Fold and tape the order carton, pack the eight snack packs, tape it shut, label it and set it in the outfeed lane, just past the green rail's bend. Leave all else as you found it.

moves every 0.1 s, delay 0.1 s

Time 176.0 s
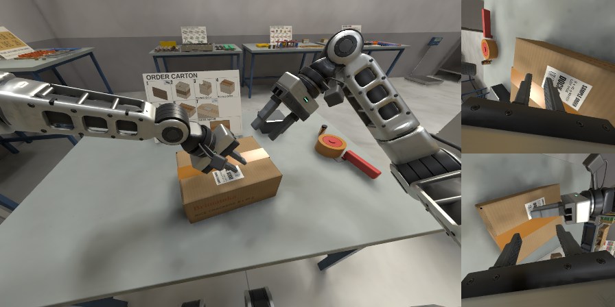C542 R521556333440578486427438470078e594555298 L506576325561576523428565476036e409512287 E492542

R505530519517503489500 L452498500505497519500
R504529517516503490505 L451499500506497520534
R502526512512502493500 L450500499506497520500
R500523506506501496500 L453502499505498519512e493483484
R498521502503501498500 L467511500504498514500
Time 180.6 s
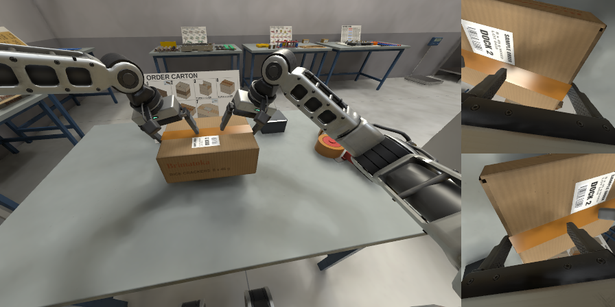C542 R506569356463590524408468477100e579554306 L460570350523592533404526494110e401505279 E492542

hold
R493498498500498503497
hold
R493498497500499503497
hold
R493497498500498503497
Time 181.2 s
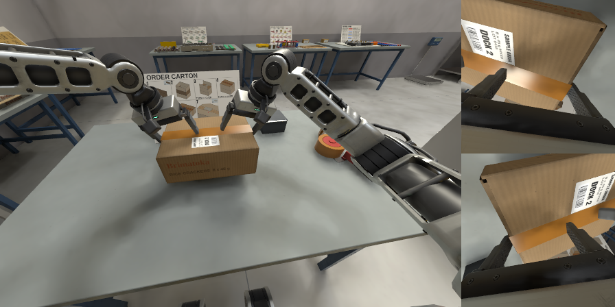C542 R506569356463590524408468478099e579553306 L460570350523592533404526494110e401505279 E492542

hold
R493498498500498503497
hold
R493498498500499503497
hold
R492497498500498503497
hold
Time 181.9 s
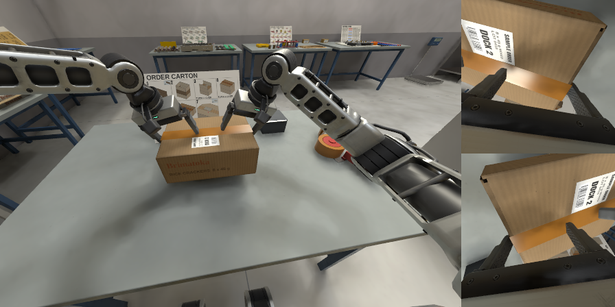C542 R507569356463590524408468477097e579553306 L460570350523592533404526494110e401505279 E492542

hold
R493498497
hold
R493498498500499503497
R492498498
R492498498500498503497
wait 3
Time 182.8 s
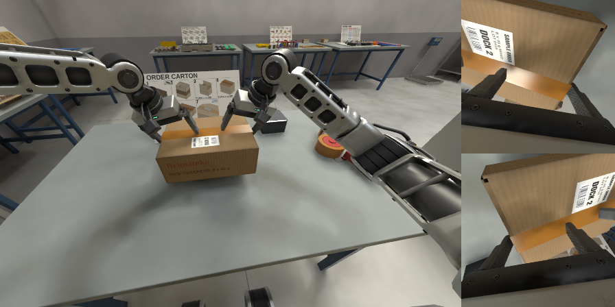C542 R507569356463590524408469477097e578553306 L460570350522592533404526494110e401505279 E492542

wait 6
E499500
E487497
E462491
E430482
E398474
E373468
E357464
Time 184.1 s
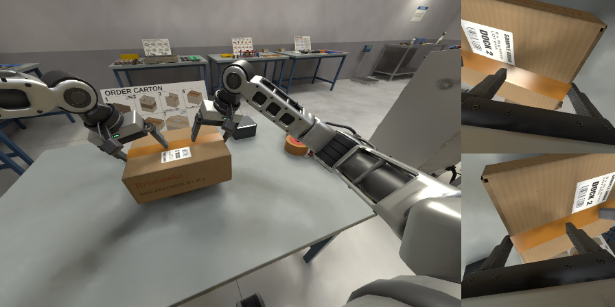C539 R475570353459590514416469455097e557555322 L432572336514592537408526471110e392507252 E478538

R494497495499499503500 E351463
L507496504 E356464
E372468
E398475
R498498492 E432483
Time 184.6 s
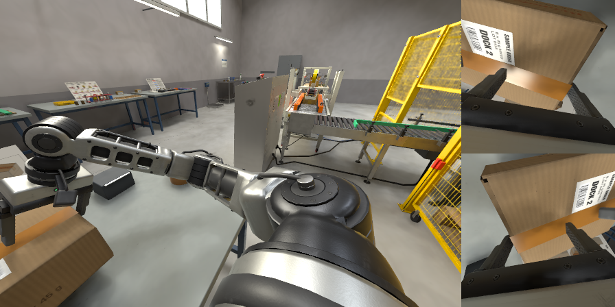C527 R396574299460590482471469410097e476559334 L376576256484592536454526415110e406511169 E434527

hold
hold
hold
hold
hold
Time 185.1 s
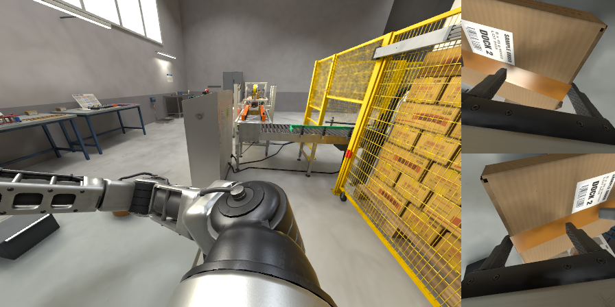C524 R382576272466590473493469405097e452560325 L373577226476592531476526406110e422512148 E420524

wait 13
E504501
E522504
E550510
E583516
E613522
E635526
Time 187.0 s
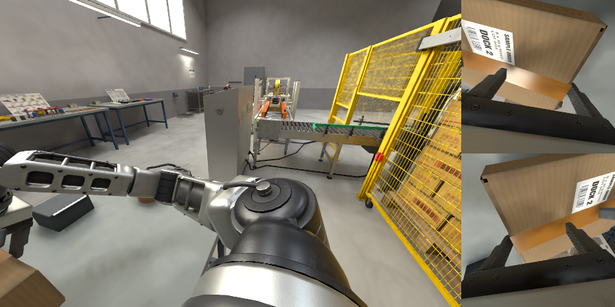C526 R391575292462590479476469408097e469560332 L375576248482592535460526412110e410511163 E430526

E647529
E648529
E639527
E619523
E589517
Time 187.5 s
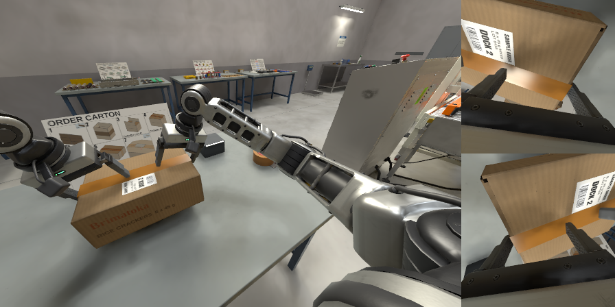C535 R466572350458590511419469450097e550556326 L424573330511592538410526464110e391508244 E474534

E554510
hold
hold
hold
hold
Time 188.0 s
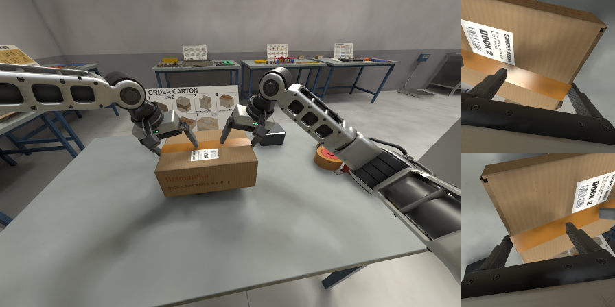C538 R506570356464590524408469478097e578555306 L460572349522592533404526494110e401507278 E492538

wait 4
B500500499
B499500497
B499500495
B499500492
B499500489
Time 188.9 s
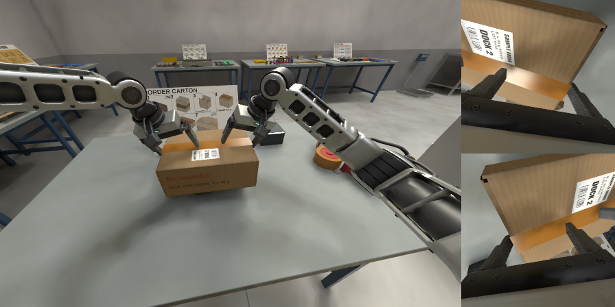C538 R507570356464590524408469478097e578555306 L460572350522592533404526494110e401507278 E492538

B499500487
B498500486
B498500485
B498500484
B498500484
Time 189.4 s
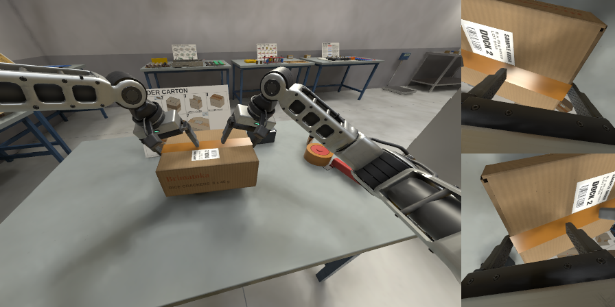C538 R507570356464590524408469478097e578555306 L460572350522592533404526494110e401507278 E492538

B498500484
B498500484
B498500485
B499500486
B499500488
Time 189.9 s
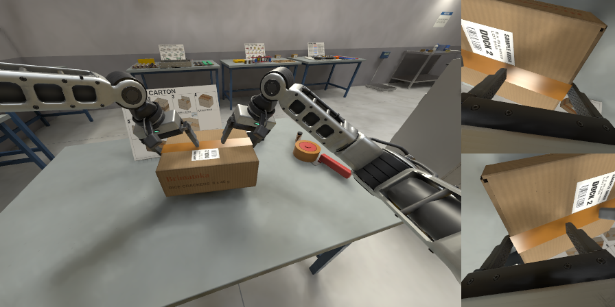C538 R507570356464590524408469478097e578555306 L460572350522592533403526494110e401507278 E492538

B499500490
B499500492
B499500495
hold
B500500499
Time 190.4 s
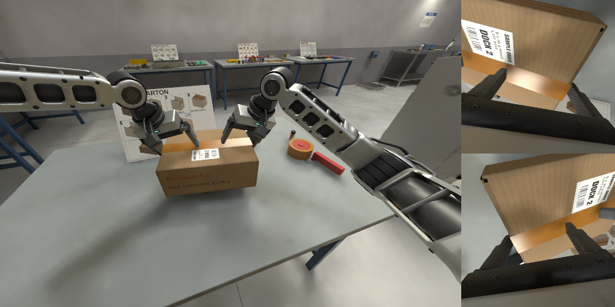C538 R507570355464590524408469478097e578555306 L460572349522592533403526494110e401507278 E492538

B500500497
B499500494
B499500491
B499500489
B499500487
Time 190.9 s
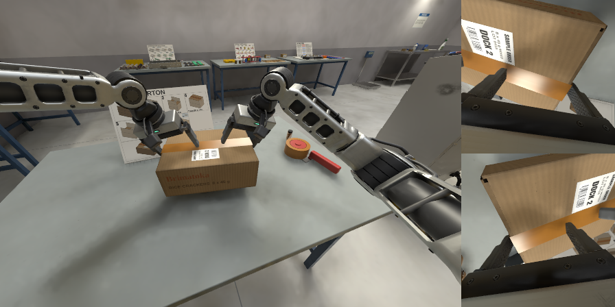C538 R507570356464590524408469478097e578555306 L460572350522592533404526494110e401507278 E492538

B498500486
B498500485
B498500484
B498500483
B498500483
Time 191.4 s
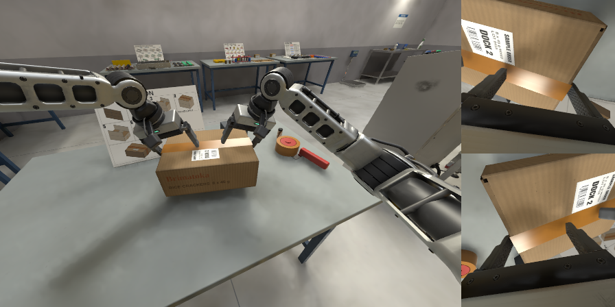C538 R507570355464590524408469478097e578555306 L460572349522592533404526494110e401507278 E492538

B498500484
B498500485
B499500487
B499500489
B499500491
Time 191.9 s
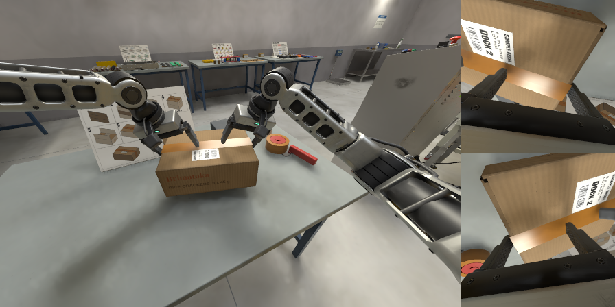C538 R507570356464590524408469478097e578555306 L460572350522592533403526494110e401507278 E492538

B499500493
B499500495
hold
B500500499
B500500497
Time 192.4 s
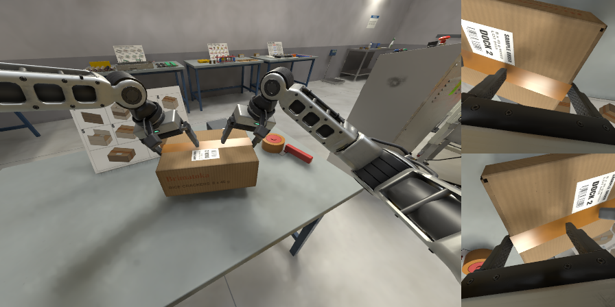C538 R507570356464590524408469478097e578555305 L460572350522592533403526494110e401507278 E492538

B499500493
B499500491
B499500489
B499500487
B498500485
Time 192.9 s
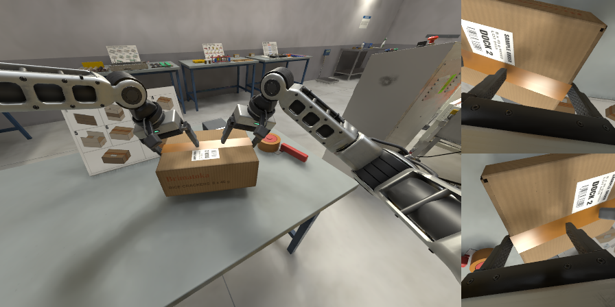C538 R507570355464590524408469478097e578555306 L460572349522592533404526494110e401507278 E492538

B498500484
B498500484
B498500484
B498500484
B498500484
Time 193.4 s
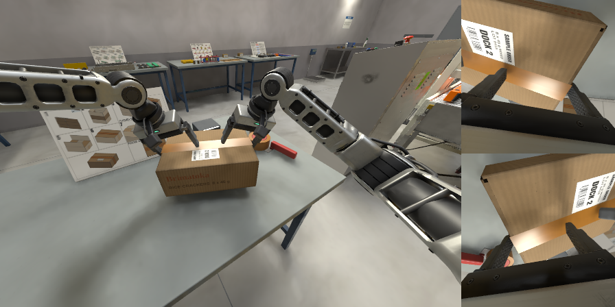C538 R507570355464590524408469478097e578555306 L460572349522592533404526494110e401507278 E492538

B498500485
B498500487
B499500489
B499500491
B499500494
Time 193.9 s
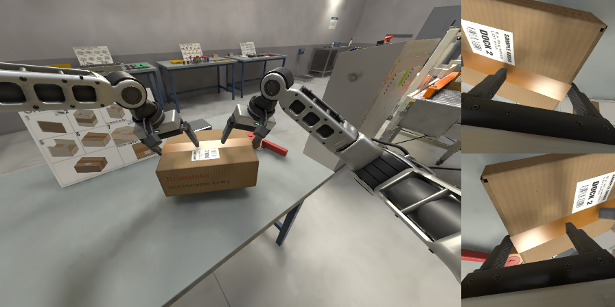C538 R507570356464590524408469478097e578555306 L460572350522592533403526494110e401507278 E492538

B500500496
hold
B500500498
B499500496
B499500493
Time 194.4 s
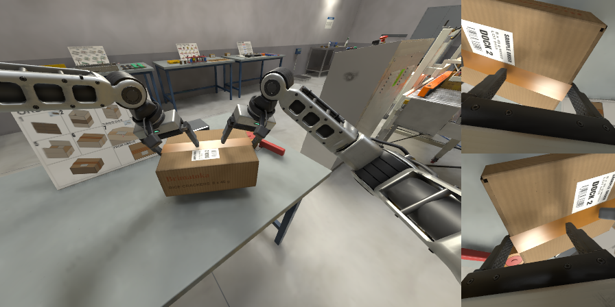C538 R507570355464590524408469478097e578555306 L460572349522592533404526494110e401507278 E492538

B499500491
B499500489
B498500487
B498500485
B498500484
